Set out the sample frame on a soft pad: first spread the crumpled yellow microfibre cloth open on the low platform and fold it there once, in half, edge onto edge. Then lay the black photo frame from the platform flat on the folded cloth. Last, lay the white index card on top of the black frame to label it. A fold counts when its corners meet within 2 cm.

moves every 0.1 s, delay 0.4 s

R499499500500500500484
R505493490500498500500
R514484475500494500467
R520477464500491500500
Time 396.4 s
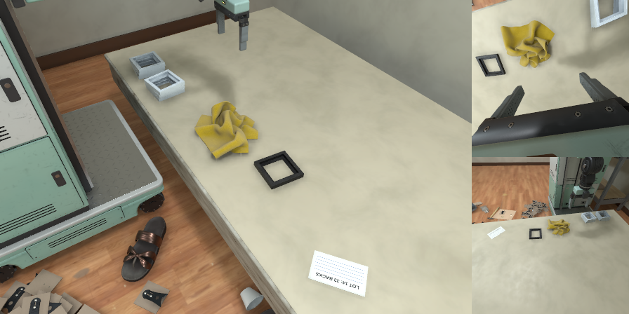C546 R496631493500600500446500584110e473491477

R522476461500490500467
R522476461500490499500
R522476461500491499484
R521476461500491500500
R522476461500490500500
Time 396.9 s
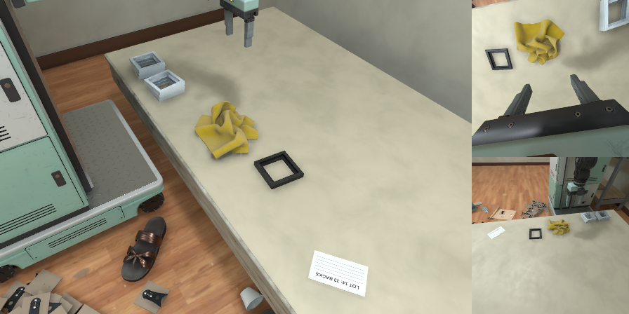C546 R503623480500600500437500577060e470488461

R516482471500493500500
R507491486500497500500
hold
hold
hold
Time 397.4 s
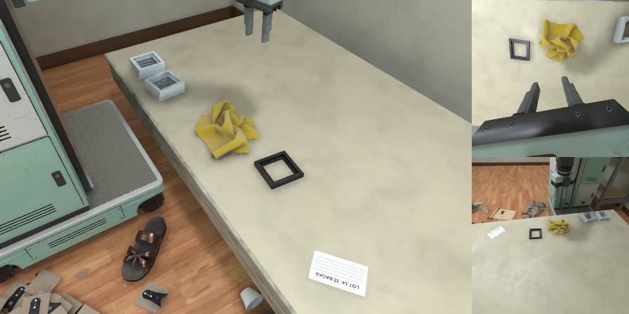C546 R514612461500600500425500566044e464487443

hold
hold
R498498501
hold
hold
R499499501
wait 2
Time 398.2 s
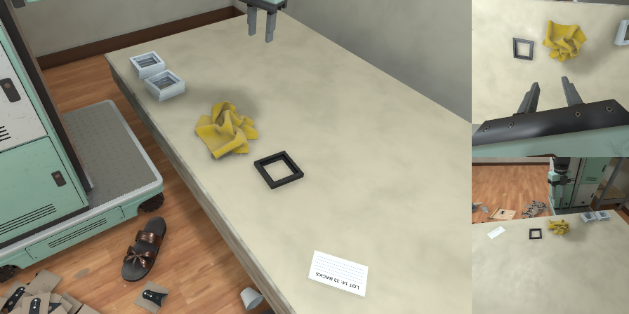C546 R514611461500600500425500566044e464486443

R499500500
R499503500e500505497
R500507500e499510497
R499512500e499514499
R499516501e499517500
R499519501e500520500
R499523500e501523500
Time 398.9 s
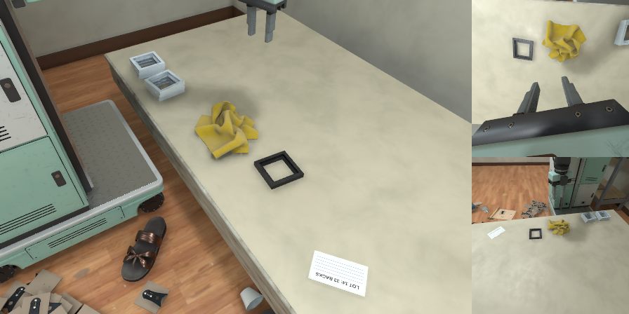C546 R514613461500600500425500566044e464488442

R499526500e503525501
R499526500e503525500
R500522500e501522500
R500518500e499520500
R500518501e499520500
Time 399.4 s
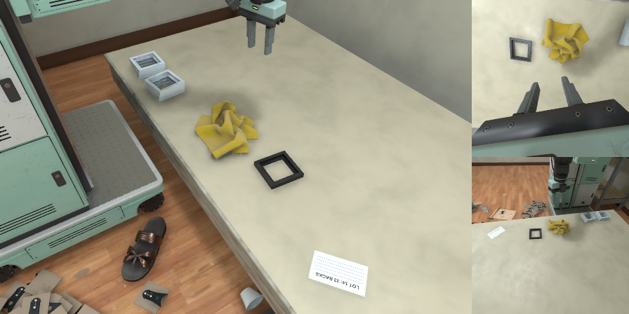C546 R514625461500600500425500566044e464499442

R499520501e500521500
R499520500e500521500
R499520500e500521500
R499520500e500521500
R499519500e500520500
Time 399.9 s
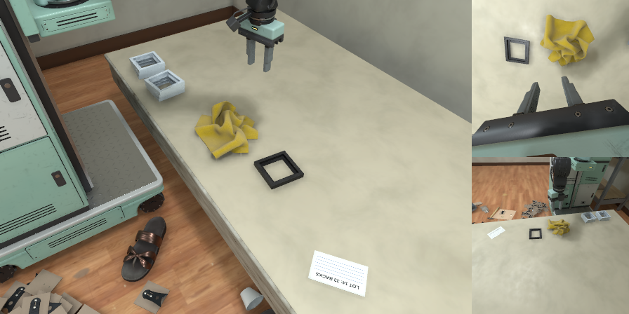C546 R514635461500600500425500566044e464511442

R499518500e500519500
R500518500e500519500
R499519501e500520500
R499519501e499520500
R499518500e499520500
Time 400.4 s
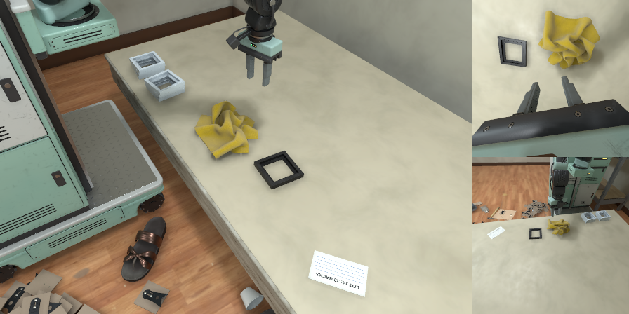C546 R514647461500600500425500566044e464522442

R500519500e500521500
R500519500e500521500
R499521500e500522500
R499520500e500521500
R499520500e500521500
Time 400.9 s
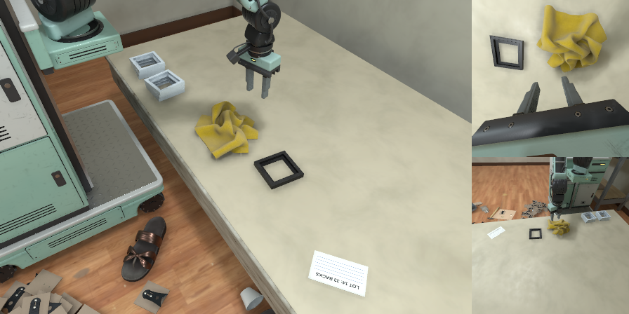C546 R514658461500600500425500566044e464532442

R500519501e500521500
R500520501e500521500
R499520500e500521500
R499520500e500521500
R500519500e499520500
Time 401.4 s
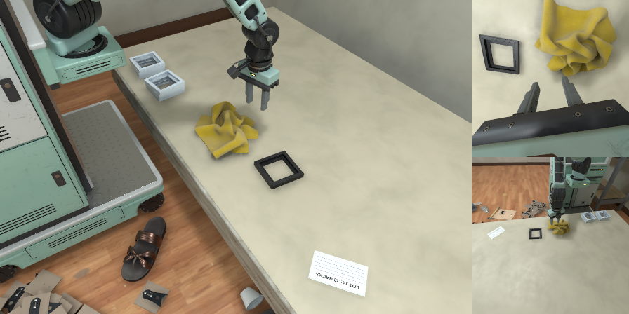C546 R514668461500600500425500566044e464543442

R500519500e499521500
R499518500e498520500
R499514500e497518499
R499510500e498513499
R499506500e499508500
